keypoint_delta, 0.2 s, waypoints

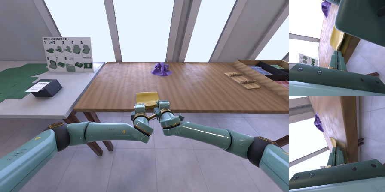R 84 423 402, -11 37 92, -2 93 -37, 2. L -25 423 378, -7 37 93, 9 93 -37, 2. Base. Head 0 42. Camera 449, 0 67 74, 100 0 0

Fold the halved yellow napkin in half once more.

R500500498500504497500495501 L500500496500495503500504499 B500500500 E501500
